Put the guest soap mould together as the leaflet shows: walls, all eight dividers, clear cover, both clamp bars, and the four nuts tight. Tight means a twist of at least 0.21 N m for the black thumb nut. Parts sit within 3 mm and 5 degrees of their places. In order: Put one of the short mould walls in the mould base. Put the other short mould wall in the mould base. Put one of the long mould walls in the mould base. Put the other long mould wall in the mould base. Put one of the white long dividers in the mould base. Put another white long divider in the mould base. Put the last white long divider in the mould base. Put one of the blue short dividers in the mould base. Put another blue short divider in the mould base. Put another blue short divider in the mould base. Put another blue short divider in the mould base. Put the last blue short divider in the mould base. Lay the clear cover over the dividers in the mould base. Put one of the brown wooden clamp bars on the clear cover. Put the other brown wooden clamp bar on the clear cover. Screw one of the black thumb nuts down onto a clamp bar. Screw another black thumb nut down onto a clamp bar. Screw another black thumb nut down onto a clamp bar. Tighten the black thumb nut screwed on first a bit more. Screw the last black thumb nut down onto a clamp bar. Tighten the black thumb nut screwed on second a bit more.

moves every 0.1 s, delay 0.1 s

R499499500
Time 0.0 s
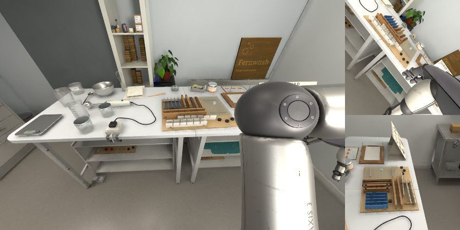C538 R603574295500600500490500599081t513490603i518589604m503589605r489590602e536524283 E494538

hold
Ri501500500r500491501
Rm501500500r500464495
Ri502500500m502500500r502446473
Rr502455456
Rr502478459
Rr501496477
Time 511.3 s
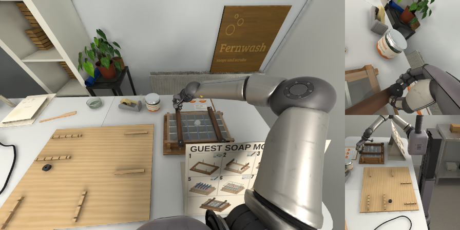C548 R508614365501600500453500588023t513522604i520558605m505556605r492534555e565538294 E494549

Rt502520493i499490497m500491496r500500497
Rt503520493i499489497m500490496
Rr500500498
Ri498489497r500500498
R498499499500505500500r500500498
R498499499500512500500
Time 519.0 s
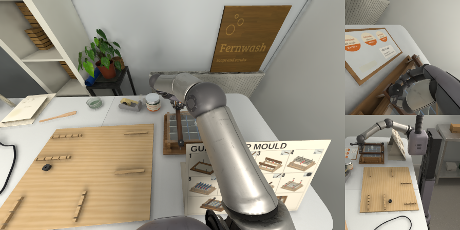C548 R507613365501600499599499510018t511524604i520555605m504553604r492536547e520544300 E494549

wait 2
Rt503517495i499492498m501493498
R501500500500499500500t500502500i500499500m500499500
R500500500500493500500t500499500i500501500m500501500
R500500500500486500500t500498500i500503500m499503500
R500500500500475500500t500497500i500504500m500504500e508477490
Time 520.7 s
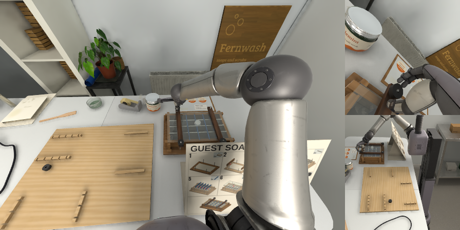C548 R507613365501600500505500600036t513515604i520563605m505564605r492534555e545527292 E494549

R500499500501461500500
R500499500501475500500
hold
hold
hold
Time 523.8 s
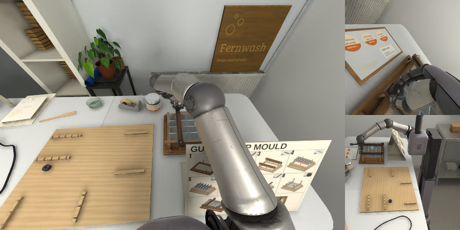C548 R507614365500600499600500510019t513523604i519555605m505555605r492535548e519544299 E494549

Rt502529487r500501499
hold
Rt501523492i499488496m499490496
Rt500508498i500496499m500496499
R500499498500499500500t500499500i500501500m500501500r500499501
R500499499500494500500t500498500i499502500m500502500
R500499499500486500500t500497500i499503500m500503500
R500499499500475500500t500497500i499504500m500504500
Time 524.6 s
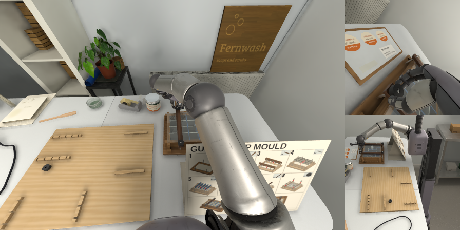C548 R507614365500600499599500512024t514520604i520557606m505557605r492535548e519544299 E494549

R500499499500466500500t499493500i500507500m500507500r500499503
R500498499500455500500r500499505e519467485
R500498499500447500500t499497500
R500498498500442500500m500501500r500500504
R499499498500440500500r500500503
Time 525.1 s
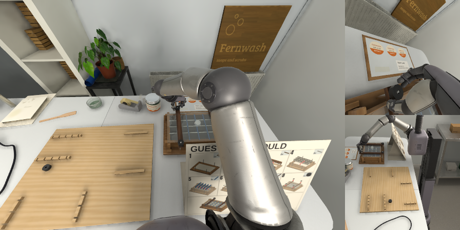C548 R508614365501600499575500566037t513514604i519564606m505564605r492534553e526533295 E494549

R499499498500440501500e543483490
R499499498500440501500
R499499499500441501500
R499499499500443500500
R500499500500451500500
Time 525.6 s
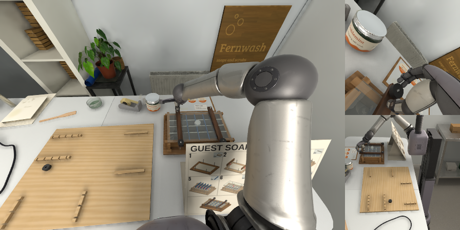C548 R507613365501600500496500600037t513515604i519564606m505564605r492534555e544527292 E494549

R501499500501461501500
R500498500501475501500
hold
R499499499
hold
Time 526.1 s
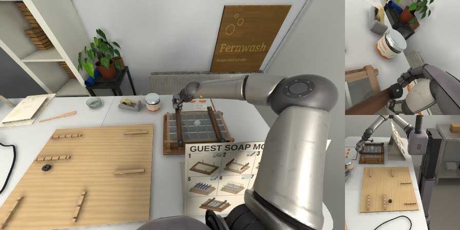C548 R507613365500600501453499588037t513515604i519564606m505564605r492534555e563536294 E494549

hold
hold
hold
R499500499t500505500i501494500m500495500
hold
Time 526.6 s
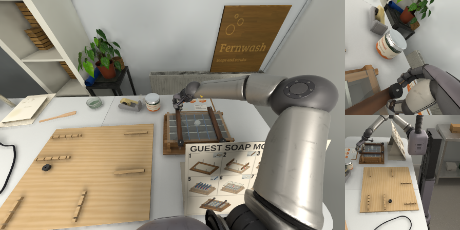C548 R507613365500600501453499588036t513515604i519564606m505564605r492534555e564537294 E494549

R498501499t500505500i500494500m500495500
Rt500504500i500494500m500495500
R499500499t500504500i500494500m500495500
R499499499500501500500t500504500i500499500m500495500
R499499498500507500500t500502500m499500500
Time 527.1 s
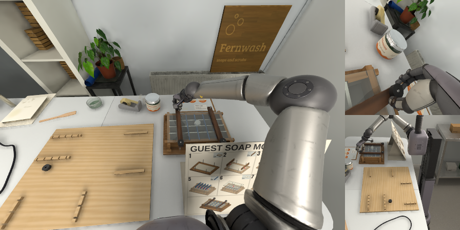C548 R507614365500600501453499588023t513521605i520556606m505556605r492534555e564537294 E494549

R499499498500515500500t501511497i499492498m500495498r500500499e476481496
R499499498500527499500t502521493i498486496m499490496r500500498
R499499499500537499500i498486496m500489496
R499499499500550499500t503521492i498486495m500489495r500500497
R499499499500559500500t504523491i497485495m500488495
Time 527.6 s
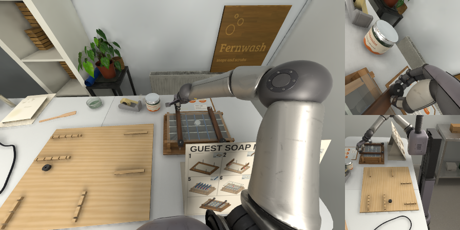C548 R507614365501600500477500597019t511524604i520555606m505555605r492534554e552529292 E494549

R499499499501565500500t505526489i497483494m499487494r500500498
R499498499501567500500t506528488r500500498e446511505
R500498499500567499500r500500498
R500499499500566500500r500500498
R499499499500559500500
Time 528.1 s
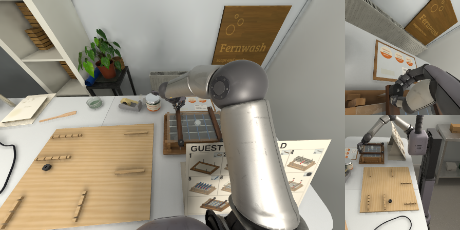C548 R508614365500600500571500570018t512523604i520554605m504553605r492534550e529529293 E494549

R500499499500551500500r500501498
R500499499499539500500
R500499499499529500500
R500499499500518500500
Rr500501499
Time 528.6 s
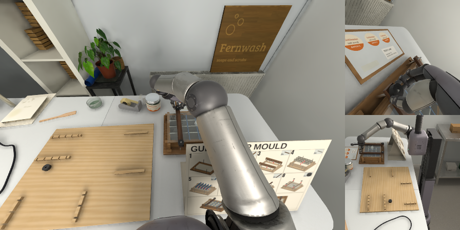C548 R508614365500600499599500513018t512523604i520555606m504553605r492535548e520543299 E494549

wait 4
R501499500
hold
hold
Rt504522492i498487495m500491496
R501498500500499500500t501508498i499496499m500497499
R501498500500493500500t500499500i500501500m500501500
R501498499500486500500t500498500i500502500m500502500e502485494
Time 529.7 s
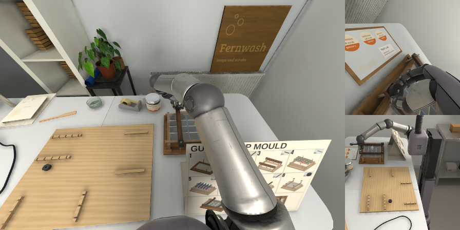C548 R508614365500600499600500509019t511523604i521555605m504553605r492536547e519545300 E494549

R500498499500476500500t500498500i500504500m500504500
R500499499500466500500t500497500i500505500m500505500
R500499498500455500500t501494500i500507500m500508500r500499504
R500499498500447500500t501494500r500498505
R500498498500442500500t501497500m501504501r500499507e531469484
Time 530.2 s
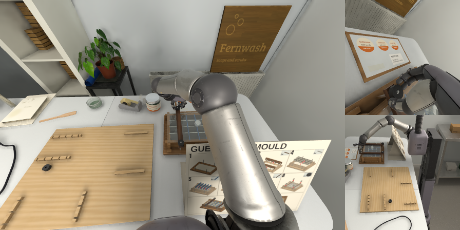C548 R508614365501600499589500545030t512518604i521560606m504559605r492535547e523536296 E494549

R499499498500440500500i499501500
R499499498500440500500m501501500r500500503
R499499498500440501500r500500502
R499499499500441501500e556502500
R499499499500443501500
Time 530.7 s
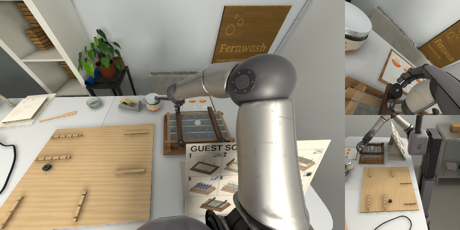C548 R508614365501600500522500597037t512514604i520563605m505564605r492534555e539526291 E494549

R499499500500450500500
R500499500500461500500
R501499501500476500500
R500499500500488500500
hold
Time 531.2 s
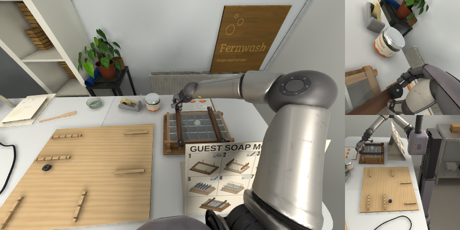C548 R507613365501600500456500590037t512515604i520563605m505564605r492534555e562535294 E494549

hold
hold
hold
hold
hold
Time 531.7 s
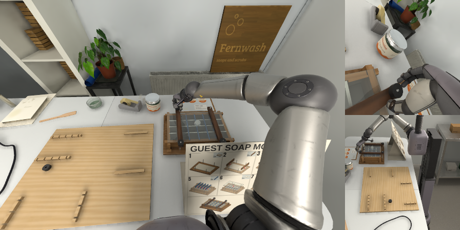C548 R508613365501600500453500588037t512515604i520563605m505564605r492534555e563536294 E494549

R498500499
hold
hold
R499499499
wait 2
Rt500505500i500495500m500496500
hold
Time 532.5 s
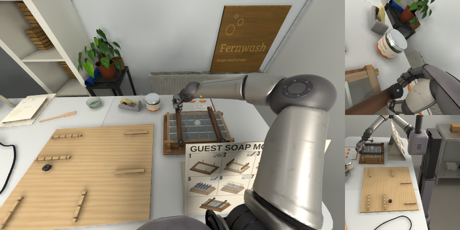C548 R507614365501600500453500588037t512515604i520563605m505564605r492534555e563536294 E494549

Rt500505500i500495500m500496500
Rt500504500i500494500m500496500
R499500499t500504500i500494500m500496500
Rt500504500i500499499m500496500
Rt500504500i500500499m500496500
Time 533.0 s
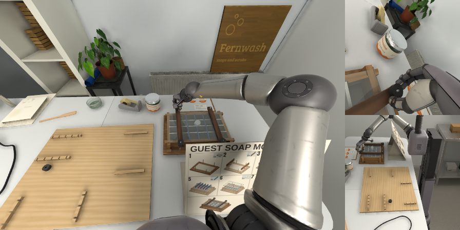C548 R507614365501600500453500588024t513521604i520557606m505558605r492534555e563536294 E494549

Rt500504499i500495499m500499500
Rt501514496i499489498m500494498r500500498
Rt502521493i498485497m500490496
Rr500500497
Rt502521493i498486496m499489496
Rt502522492r500500498
Rt503525491i498485495m499488495r500500498
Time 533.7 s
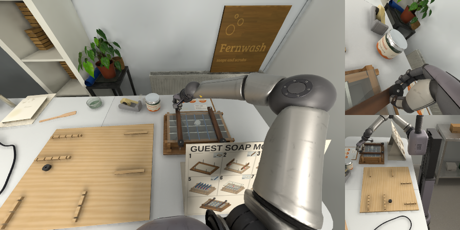C548 R507614365501600500453500588019t513523604i520555606m505556605r492534552e563536294 E494549

R500499499500503500500t503528488i497483494m500487494r500500498
R499499499500510500500t502525490i497485495m500488495r500500498
R499500498500520500500t503527488i497483494m500487494r500500498
R499500499500531500500t503526489i497484494r500500498e453471492
R500500499500542500500t502520493i498487496m500490496r500501498
R500499499500553499500t503523491i498486495m499488495
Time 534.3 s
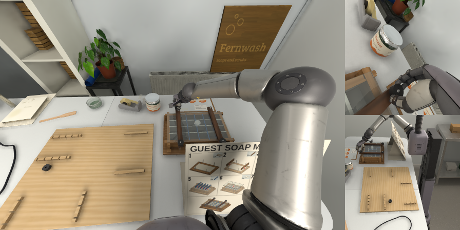C548 R507614365500600500471500596019t513524604i520555606m505556605r492534549e555531293 E494549

R500499499501562499500t503526490i498484495m499487495
R500499499501566499500t504529488i497483494m499486494r499501499
R500499499501567500500e449516507
R500499499500567500500
R500499499500563500500
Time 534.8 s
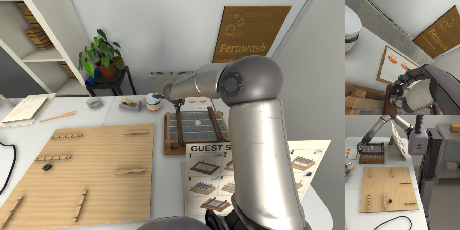C548 R508614365501600500554500584019t513523604i521554606m505555605r491536547e531528292 E494549

R500499499500556500500
R500500498500546500500
R500500498500535500500
R500500498500524500500
R500499498500513499500t503523491i497487495m500490496r500501499
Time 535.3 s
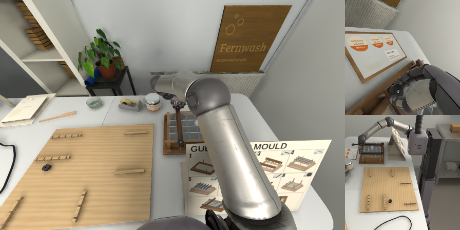C548 R507614365500600500598500520019t512523604i521554606m505555605r491536547e520541298 E494549

Rt503522492
hold
Rt504526490i498486495m500489495
Rt504528488i498484494m499488495
Rt502516495i499491497m500493497
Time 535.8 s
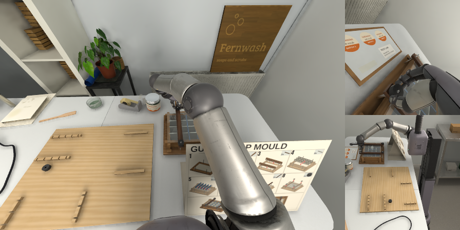C548 R507614365501600500600499509019t513523604i520554606m506555605r491537546e518545299 E494549

R500499499t500501500i499499500m500499500
R500499499500497500500t499498500i499502500m500501500
R500499499500491500500t499497500i499503500m500503500
R500500499500482500500t500497500i499504500m500504500
R500499499500472500500t500494500i499508500m500507500r500499502
R500499499500462501500t500494500i500507500r500498505
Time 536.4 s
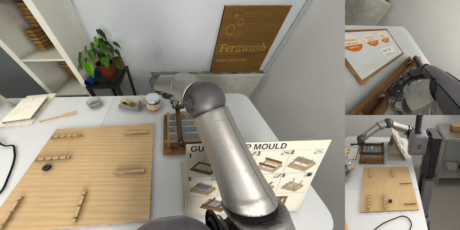C548 R508614365501600499598499518026t513520604i520557606m505558605r491537546e519542298 E494549

R500498499500452501500t500496500r501498506
R500498499500444500500r501498506
R500498498500441500500i500500499e533471485
R499499498500440500500r500499503
R499499498500440500500t500501500
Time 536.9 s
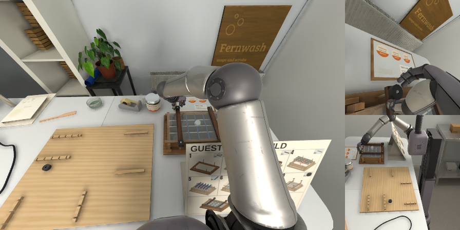C548 R508614365501600500564500577037t513514604i520564606m505564605r492534553e530530293 E494549

R499499499500440501500
R499499499500441501500
R499499499500445501500
R500499500500454500500
R500499501501467500500
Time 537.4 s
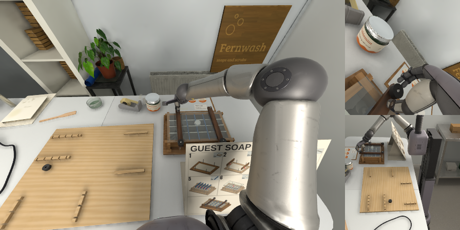C548 R507613364501600500481500598036t513515604i520564605m505564605r492533555e552529292 E494549

R500499501501481500500
hold
R499499499
hold
hold
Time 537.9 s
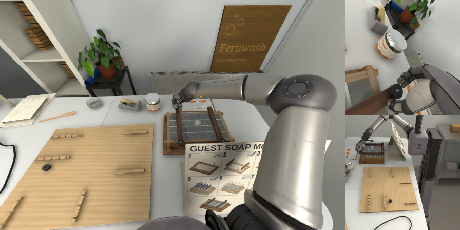C548 R507613365501600501453500588036t513515604i520564605m505564605r492533555e563537294 E494549

R500500499t500505500i500496500m500496500
R499501499
Rt500505500m500496500
Rt500504500i500497500m500496500
Rt500504500i500497500m500496500
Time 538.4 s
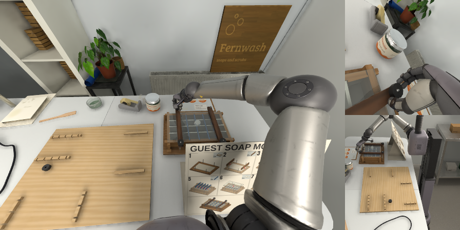C548 R507614365501600501453500588028t513519605i520560605m505560605r492533555e563537294 E494549

R499499499500501500500t500504500m500496500
R499499499500507500500t500499500i500497501m500496501e488489498
R499499499500515500500t500499500i500497501m500496501
R498499499499527500500t500506499i500499500m500498499
R498500498499538500500t501519495i499495498m500494497r500501499
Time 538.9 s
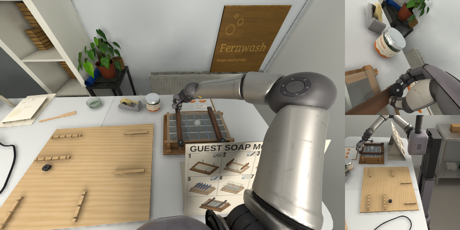C548 R507614365500600501459499591023t513520605i520557606m505555606r492533555e560534294 E494549

R499499498500550500500t504530489i498490496m500489494r500500497
R499499499501559499500t505531487i498487496m499486494e435487495
R499499501501564499500i498485495m499484493r500500498
R499499501501566499500r500500498
R500499501501567500500r500500498e453521510
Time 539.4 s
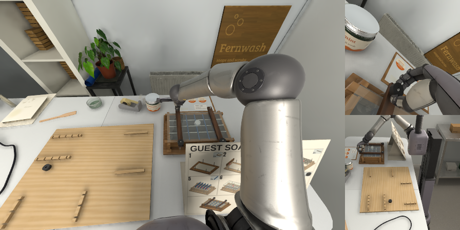C548 R507614365500600499520501598019t512525604i520557605m505555605r492534552e537527292 E494549

R500499501500566500500t505530487m500487494r500500498
R500499500500560500500
R500499500500551499500t505531486i499487496r500500498
R500499500500540500500
R500499500500530500500
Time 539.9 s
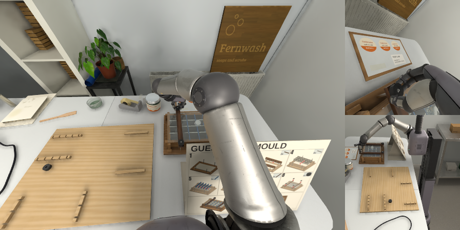C548 R508614365500600500593500536018t512524605i519555605m504553605r492534550e522538297 E494549

R501499500499518500500m501487494r500501499
R501499500
hold
hold
Rt506530487i497486495r500501499
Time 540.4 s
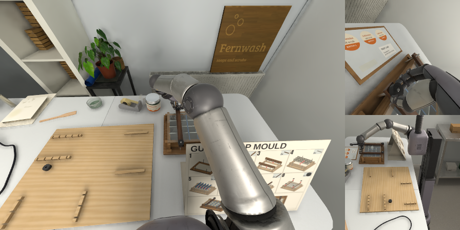C548 R507614365500600499600500509018t511525604i521556605m505554605r492535548e519545300 E494549

Rt505523491i498489496m500489495
Rt502508498i499496499m500496499
R501499500500499500500t500499500i501501500m500501500r500499501
R501499500500494500500t500498500i500502500m500502500r500499501
R500499500500486500500t500498500i500504500m500504500
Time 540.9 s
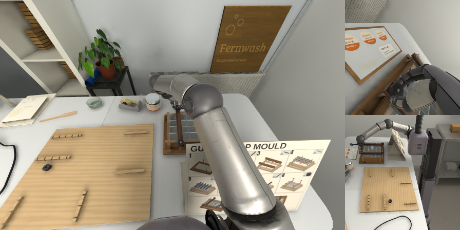C548 R507614365500600499600500509021t512522605i520556605m505555605r492535547e518545300 E494549

R500499500500475500500t500497500i500505500m500504500e506477490
R500499499500466500500t501492499i500507500m500508500r500499503
R500498499500455500500i500504500m500505500r500499505
R500498498500447500500t501496500m500504500
R500498498500442501500r500500504
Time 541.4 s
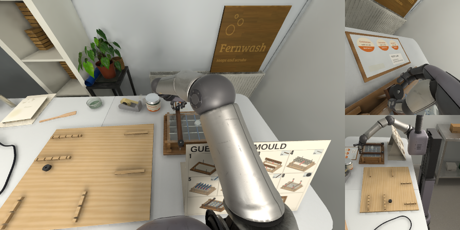C548 R508614365501600500589499545035t512515604i521563605m505563605r492534551e522536296 E494549

R500499498500440501500r500500503e537475487
R499499498500440501500t500501500
R499499498500440500500i499500500
R498499498500441500500
R499499499500443500500
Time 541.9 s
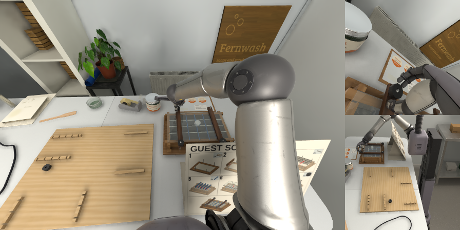C548 R507614365501600500522500597037t512515604i520564605m505564605r492533555e538526291 E494549

R500499500500450501500
R500499500500461501500
R501499501500476501500
R500499500500488500500
hold
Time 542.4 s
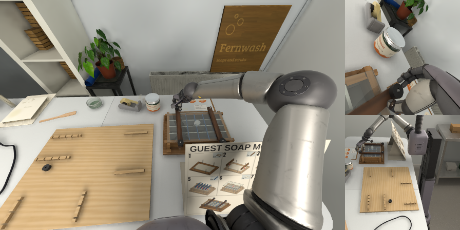C548 R507614364500600500459500591037t512515604i520564605m505564605r492533555e561535294 E494549

hold
hold
Rt500503500i500497500m500496500
R499500499t500505500i500496500m500495500
Ri500496500m500495500
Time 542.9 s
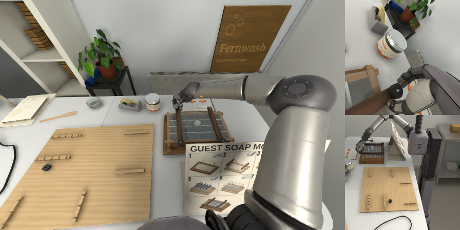C548 R507614365500600500453500588036t512515604i520563605m505563605r492533555e563537294 E494549

Rt500504500i500496500m500495500
R499500499t500504500i500496500m500495500
R499500499500501500500t500504500i500496500m500495500
R499500499500507500500t500504500i500501500m500500499
R499500498500515500500t500501500i501500500m500498499e475481496
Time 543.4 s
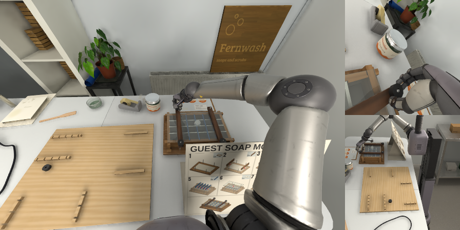C548 R507614365500600500453500588024t513521604i520558605m505557606r492533555e563537294 E494549

R499500498500527500500t501511497i500495499m500493498r500500499
R499499498500537499500t503522492i499488497m500487495r500500498
R498499499500549499500t503526490i498486496m499486494
R499498499501559499500t504527488i498486495m499485493r500500497
R499498500501565499500t505526489
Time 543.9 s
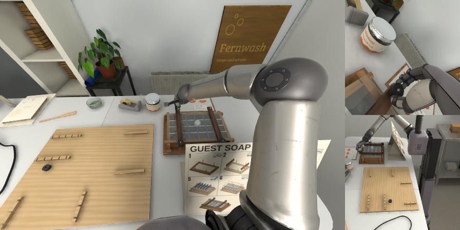C548 R507614365501600499492501600019t512524604i520557605m506555605r492534554e547527292 E494549

R499498500501567499500t505528488i498485495m500485494r500500498e446512504
R499498500501567500500r500500498
R499498500501566500500t506529488r500500498
R499498500500560500500
R499498500500551500500t507529487i497487496r500501498
